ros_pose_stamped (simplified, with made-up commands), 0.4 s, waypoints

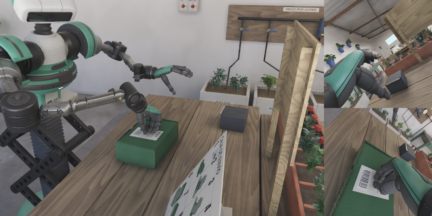R 509 -24 878, 0 1 -100, 20 98 1, 4, tips 15 39 123, 21 58 125, 4 58 125, -12 59 121, -27 61 110. L 558 271 981, 79 5 -61, -61 -3 -79, 96, tips 15 12 123, 21 -105 124, 4 -106 126, -13 -107 122, -28 -103 103. Base. Camera 916 -908 1406, -33 85 -41, 93 36 0
right_pose: {position: {x: 0.5092, y: -0.0243, z: 0.8779}, orientation: {x: 0.102, y: 0.995, z: 0.003, w: 0.002}}
right_gripper: {position: 0.0036}
right_thumb: {thumb_x: 0.0150, thumb_y: 0.0392, thumb_z: 0.1234}
right_index: {index_x: 0.0211, index_y: 0.0577, index_z: 0.1246}
right_middle: {middle_x: 0.0044, middle_y: 0.0579, middle_z: 0.1245}
right_ring: {ring_x: -0.0125, ring_y: 0.0594, ring_z: 0.1214}
right_little: {little_x: -0.0272, little_y: 0.0609, little_z: 0.1095}
left_pose: {position: {x: 0.5582, y: 0.2714, z: 0.9812}, orientation: {x: -0.653, y: 0.616, z: -0.301, w: 0.321}}
left_gripper: {position: 0.0960}
left_thumb: {thumb_x: 0.0147, thumb_y: 0.0120, thumb_z: 0.1230}
left_index: {index_x: 0.0214, index_y: -0.1054, index_z: 0.1242}
left_middle: {middle_x: 0.0035, middle_y: -0.1059, middle_z: 0.1256}
left_ring: {ring_x: -0.0126, ring_y: -0.1068, ring_z: 0.1217}
left_little: {little_x: -0.0278, little_y: -0.1033, little_z: 0.1028}
base: {forward: 0.0000, left: 0.0000, turn_left: 0.000}

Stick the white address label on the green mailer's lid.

right_pose: {position: {x: 0.5084, y: -0.0254, z: 0.8707}, orientation: {x: 0.102, y: 0.995, z: 0.002, w: 0.001}}
right_gripper: {position: 0.0124}
right_thumb: {thumb_x: 0.0148, thumb_y: 0.0319, thumb_z: 0.1258}
right_index: {index_x: 0.0207, index_y: 0.0603, index_z: 0.1261}
right_middle: {middle_x: 0.0034, middle_y: 0.0588, middle_z: 0.1258}
right_ring: {ring_x: -0.0125, ring_y: 0.0595, ring_z: 0.1215}
right_little: {little_x: -0.0271, little_y: 0.0609, little_z: 0.1095}
left_pose: {position: {x: 0.5579, y: 0.2713, z: 0.9812}, orientation: {x: -0.653, y: 0.616, z: -0.301, w: 0.321}}
left_thumb: {thumb_x: 0.0148, thumb_y: 0.0125, thumb_z: 0.1237}
left_index: {index_x: 0.0213, index_y: -0.1056, index_z: 0.1247}
left_middle: {middle_x: 0.0036, middle_y: -0.1061, middle_z: 0.1256}
left_ring: {ring_x: -0.0126, ring_y: -0.1069, ring_z: 0.1217}
left_little: {little_x: -0.0281, little_y: -0.1049, little_z: 0.1024}
